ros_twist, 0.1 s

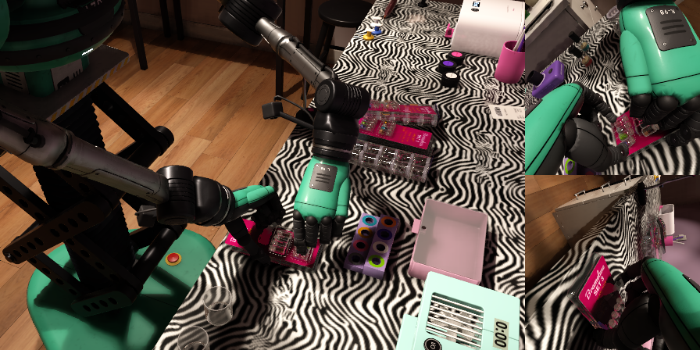R 473 -103 13, 57 4 -82, -7 100 0, 39, tips 15 10 124, 15 82 125, 6 45 63, -10 42 56, -22 42 51. L 533 -99 41, 0 0 -100, -7 100 0, 20, tips 15 -22 124, 16 -69 124, 6 -44 71, -10 -41 63, -21 -39 57. Camera 658 -594 614, -28 70 -66, 93 37 0

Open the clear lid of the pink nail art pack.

right_twist: {linear: {x: 0.000, y: 0.000, z: 0.000}, angular: {x: 0.00, y: 0.00, z: 0.00}}
right_gripper: {position: 0.024}
right_thumb: {thumb_x: 0.000, thumb_y: 0.000, thumb_z: 0.000}
right_index: {index_x: 0.000, index_y: 0.000, index_z: 0.000}
right_middle: {middle_x: 0.000, middle_y: 0.000, middle_z: 0.000}
right_ring: {ring_x: 0.000, ring_y: 0.000, ring_z: 0.000}
right_little: {little_x: 0.000, little_y: 0.000, little_z: 0.000}
left_twist: {linear: {x: 0.003, y: 0.001, z: 0.010}, angular: {x: 0.00, y: 0.00, z: 0.00}}
left_gripper: {position: 0.004}
left_thumb: {thumb_x: 0.000, thumb_y: 0.000, thumb_z: 0.000}
left_index: {index_x: 0.000, index_y: 0.000, index_z: 0.000}
left_middle: {middle_x: 0.000, middle_y: 0.001, middle_z: -0.023}
left_ring: {ring_x: 0.000, ring_y: 0.000, ring_z: -0.009}
left_little: {little_x: -0.001, little_y: -0.007, little_z: -0.012}
